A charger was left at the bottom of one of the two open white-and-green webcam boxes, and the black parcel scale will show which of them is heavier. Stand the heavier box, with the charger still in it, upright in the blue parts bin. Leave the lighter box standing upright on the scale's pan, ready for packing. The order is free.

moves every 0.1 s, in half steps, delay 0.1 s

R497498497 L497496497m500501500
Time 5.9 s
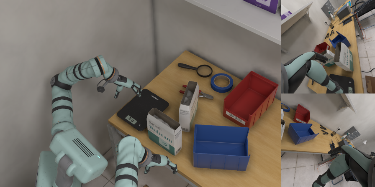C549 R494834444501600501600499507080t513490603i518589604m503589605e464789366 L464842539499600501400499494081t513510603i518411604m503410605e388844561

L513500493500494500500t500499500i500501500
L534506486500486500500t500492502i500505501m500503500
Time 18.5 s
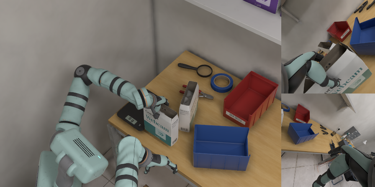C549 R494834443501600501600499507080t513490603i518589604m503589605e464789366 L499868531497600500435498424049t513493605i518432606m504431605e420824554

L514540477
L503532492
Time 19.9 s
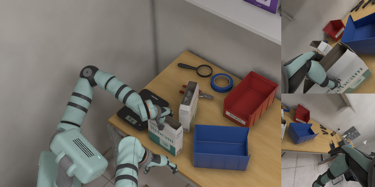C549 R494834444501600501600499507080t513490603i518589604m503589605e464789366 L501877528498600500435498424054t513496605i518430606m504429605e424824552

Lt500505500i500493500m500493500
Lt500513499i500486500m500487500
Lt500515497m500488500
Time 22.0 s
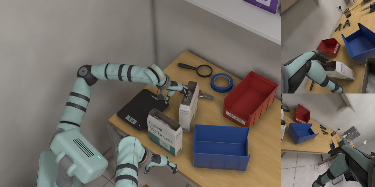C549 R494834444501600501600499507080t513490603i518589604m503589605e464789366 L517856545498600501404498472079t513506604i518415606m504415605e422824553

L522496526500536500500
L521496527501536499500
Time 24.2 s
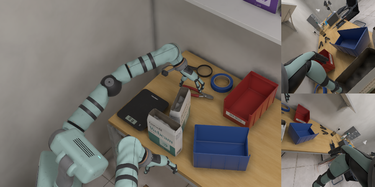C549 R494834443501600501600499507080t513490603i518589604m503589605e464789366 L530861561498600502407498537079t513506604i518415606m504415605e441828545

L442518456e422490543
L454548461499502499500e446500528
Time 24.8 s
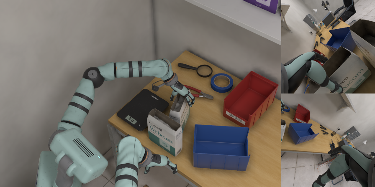C549 R494834444501600501600499507080t513490603i518589604m503589605e464789366 L521876553499600502407498538073t513503605i518417606m504418605e427827552

L494504497t500488500i500510499m500512500
Lt500489500i500510500m500512500
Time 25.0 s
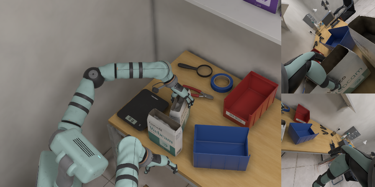C549 R494834444501600501600499507080t513490603i518589604m503589605e464789366 L521877553499600502407498538058t513496605i518424606m504426605e427827552

Lt500502500i500510500m500505500
Li500505500m499500500
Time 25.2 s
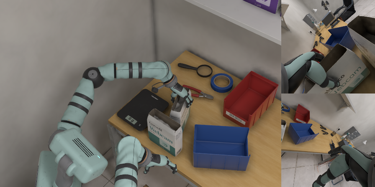C549 R493834444501600501600499507080t513490603i518589604m503589605e464789366 L521877553499600502407498538052t513494605i518429606m504430606e427827552

Lt500495500i500501500m500501500
Lt501479498i500504499m500504499
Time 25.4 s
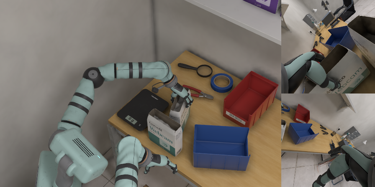C549 R494834444501600501600499507080t513490603i518589604m503589605e464789366 L521877553499600502407498538054t513497605i518431606m503430605e427827552

Lt502471496i499513498m500508498
Lt502471495i499518497m500510498
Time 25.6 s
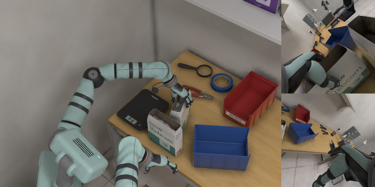C549 R494834444501600501600499507080t513490603i518589604m503589605e464789366 L521877553499600502407498538049t513492604i518430605m504430605e427827552

Lt502472495i499520497m500513498
Li500520497
hold
L500494497t502471494
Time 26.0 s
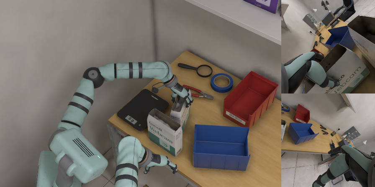C549 R494834444501600501600499507080t513490603i518589604m503589605e464789366 L521877553499600502407498538048t513492605i518432605m503431605e427827552

hold
L497494497
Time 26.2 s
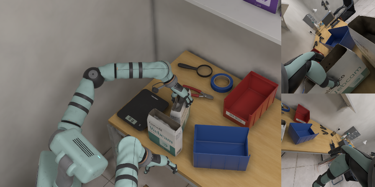C549 R494834444501600501600499507080t513490603i518589604m503589605e464789366 L521877553499600502407498538048t513493605i518432605m503432605e427827552

hold
hold
L496476499t501473495i499517497m500510498
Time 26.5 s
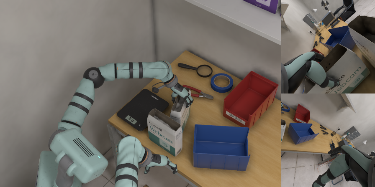C549 R494834444501600501600499507080t513490603i518589604m503589605e464789366 L521877553499600502407498538048t513492605i518432605m503432605e427827552

L494458503500498500500
L490450524500490500500t501475496i499516498
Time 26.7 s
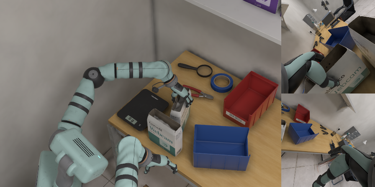C549 R494834444501600501600499507080t513490603i518589604m503589605e464789366 L521874554499600502407498538048t513492605i518432605m503431606e426827552

L484450544500480500500i499515498m500509498
L477462554500472500500t501476496
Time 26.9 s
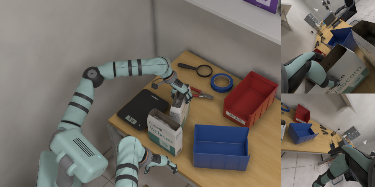C549 R494834444501600501600499507080t513490603i518589604m503589605e464789366 L520869558499600502406498533048t513492605i518431605m503431606e425826553

L468476553501466499500
L460486545501464499500
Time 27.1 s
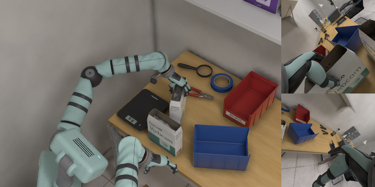C549 R494834444501600501600499507080t513490603i518589604m503589605e464789366 L517866564498600502402498521049t513492605i517431605m503431606e421826554

L454490534500466500500t501474496i500516498m501510498
L452492525500466500500
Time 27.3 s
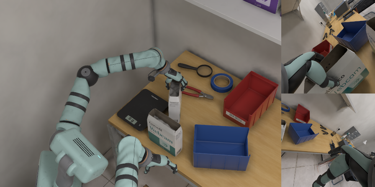C549 R494834444501600501600499507080t513490603i518589604m503589605e464789366 L513866569499600501400499508049t513492605i517431605m503431606e416828556

L449492519501464501500
L445494515501464501500
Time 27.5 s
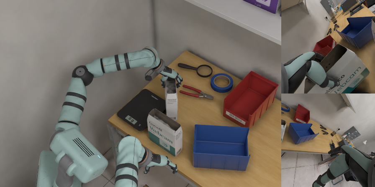C549 R494834444501600501600499507080t513490603i518589604m503589605e464789366 L508865573499600501400499494049t513493605i518431606m504431606e410830558

L443494511500466500500t501472495i500517497
L439494509500466500500i500518496m500511497
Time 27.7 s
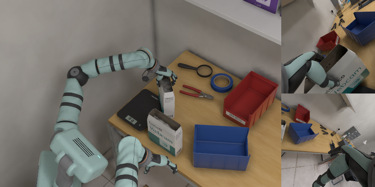C549 R494834444501600501600499507080t513490603i518589604m503589605e464789366 L502866575498600502402499480049t513493605i518432606m504431606e404834560

L433494509499466501500t501471494
L429496511499470501500i499518497e449520502
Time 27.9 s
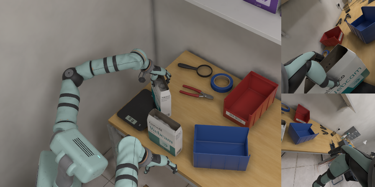C549 R494834444501600501600499507080t513490603i518589604m503589605e464789366 L495865576499600501405499468048t512493605i518432605m504432605e398837561

L426498511499476501500i499517497e445514498
L438502508500486503500e456518498
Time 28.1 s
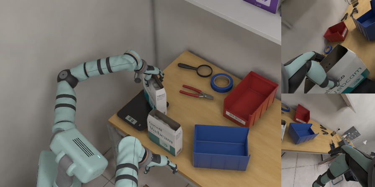C549 R494834444501600501600499507080t513490603i518589604m503589605e464789366 L487866578499600501410499457048t512493605i518432605m504432605e391839560

L455504505t502472495m500510498e470514498
L476502501
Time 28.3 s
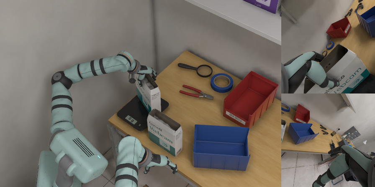C549 R493834444501600501600499507080t513490603i518589604m503589605e464789366 L481867579498600501412499453048t512492605i518432605m504431605e387841560

hold
hold
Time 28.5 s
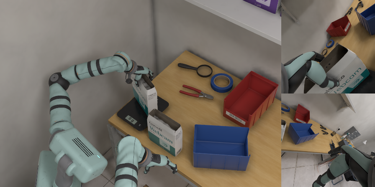C549 R494834444501600501600499507080t513490603i518589604m503589605e464789366 L479867580498600501411498454048t512493605i518432605m504431605e386841560

Lt502473495i500516497
L497496497
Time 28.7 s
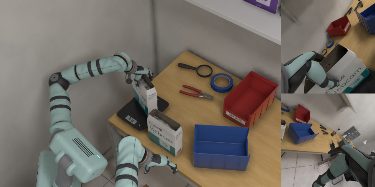C549 R494834444501600501600499507080t513490603i518589604m503589605e464789366 L479867579497600501411498454048t512493605i518432605m504431605e386841560

R497496497 L496508499
L496520499
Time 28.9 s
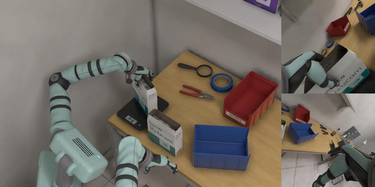C549 R494834444501600501600499507080t513490603i518589604m503589605e464789366 L479868580497600501411498454048t512493605i518432605m504431605e386842560

L497518497
L497512497t502480498i499512499m500507499
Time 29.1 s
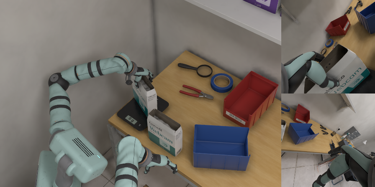C549 R494834444501600501600499507080t513490603i518589604m503589605e464789366 L479871580497600501411498454048t512493605i518432605m504431605e385842560

Lt501493500i500504500m500503500
L497496497t500501500i500499500m500499500
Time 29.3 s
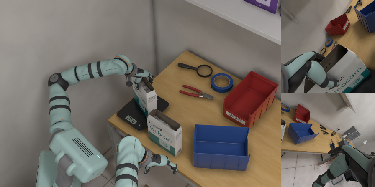C549 R494834444501600501600499507080t513490603i518589604m503589605e464789366 L479872580497600501411498454049t512493605i518432605m504431605e385843560

Lt500501500i500499500m500499500
Lt500501500i500498500m500498500
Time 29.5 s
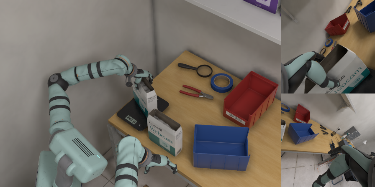C549 R494834443501600501600499507080t513490603i518589604m503589605e464789366 L479872580497600501411498454052t512495605i518431605m504430606e385843560

Lt500501500i500498500m500498500
Lt500504500i500494500m500494500
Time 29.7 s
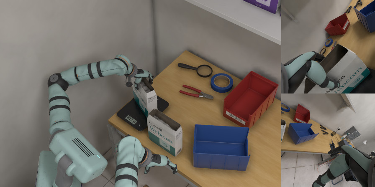C549 R494834444501600501600499507080t513490603i518589604m503589605e464789366 L479872580497600501411498454054t512496605i518430605m504429606e385843560

Lt500509500i500490500m500490500
Lt501512499i500488500m500487500
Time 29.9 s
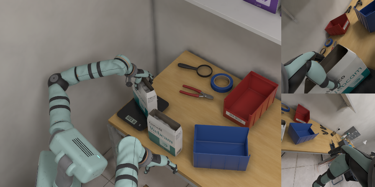C549 R494834444501600501600499507080t513490603i518589604m503589605e464789366 L479872580497600501411498454059t512498605i518426605m504426606e385843560

Lt501508500i500490500
hold
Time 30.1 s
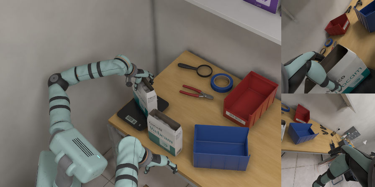C549 R494834444501600501600499507080t513490603i518589604m503589605e464789366 L479872580497600501411498454075t512506604i518418606m504418606e385843560

hold
L499494499i499500500
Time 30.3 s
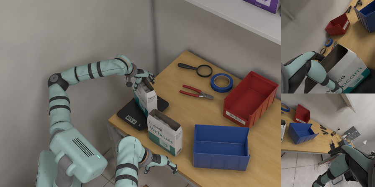C549 R494834444501600501600499507080t513490603i518589604m503589605e464789366 L479872580497600501411498454080t513508604i518414605m504415606e385843560

L499480499t500499500
L499466499
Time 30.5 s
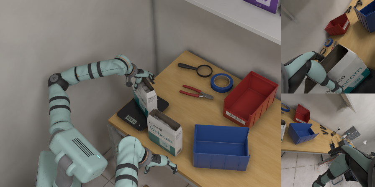C549 R494834444501600501600499507080t513490603i518589604m503589605e464789366 L479872580497600501411498454080t513507604i518414605m504415606e385842560

L499474499
hold
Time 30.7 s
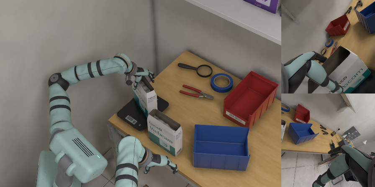C549 R494834444501600501600499507080t513490603i518589604m503589605e464789366 L479869580497600501411498454079t513506604i518414605m504415606e386842560

L497494497
hold
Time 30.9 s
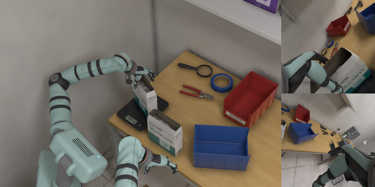C549 R494834444501600501600499507080t513490603i518589604m503589605e464789366 L479868580497600501411498454079t513506604i517414605m504415606e386842560

L497492497
L499468499
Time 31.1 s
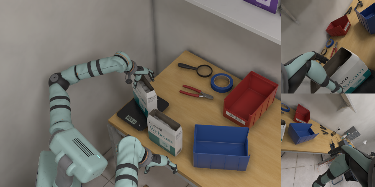C549 R494834444501600501600499507080t513490603i518589604m503589605e464789366 L479868580497600501411498454079t513506604i517414605m504415606e386842560

L500442494
L509426475501498499500
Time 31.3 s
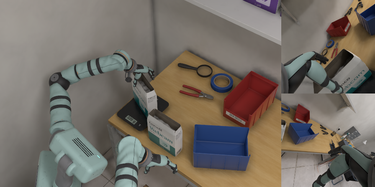C549 R494834444501600501600499507080t513490603i518589604m503589605e464789366 L479862580497600501411498454079t513506604i517414605m504415606e388840560

L519424451501494499500
L530446425500488500500
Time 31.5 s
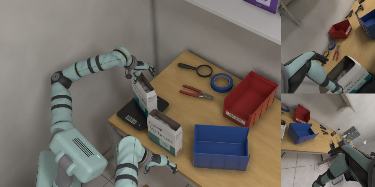C549 R494834444501600501600499507080t513490603i518589604m503589605e464789366 L481854575498600501412499452079t513506604i517414605m504415606e391838560

L539474408500484500500
L542490403500480500500
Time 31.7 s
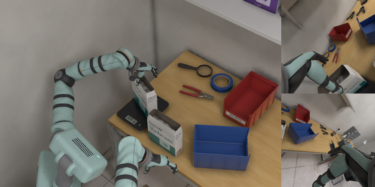C549 R494834443501600501600499507080t513490603i518589604m503589605e464789366 L485851565498600501415499447079t513506604i517414605m504415606e396834560

L540496401500478500500
L540496401499478499500
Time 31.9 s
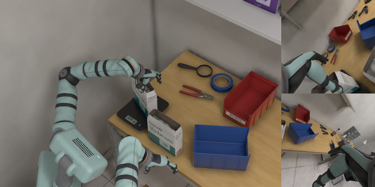C549 R494834444501600501600499507080t513490603i518589604m503589605e464789366 L490851554497600501420499440079t513506604i517414605m504415606e403831559

L539496403499476499500
L539506403500478500500
